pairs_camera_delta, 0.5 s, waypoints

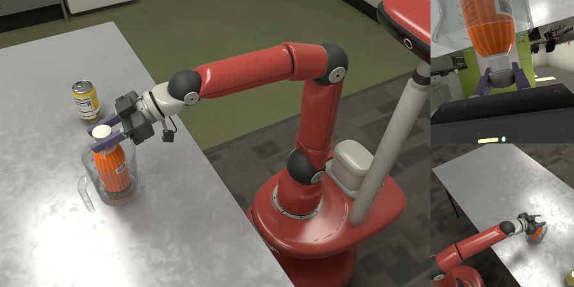R -256 -10 837, -87 49 5, 34 68 -65, 40. Camera 1540, 0 -69 -73

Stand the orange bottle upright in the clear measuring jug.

position x=+0 y=+1 z=+1 rotation rx=+0.1 ry=+0.0 rz=+0.0 grip=+21
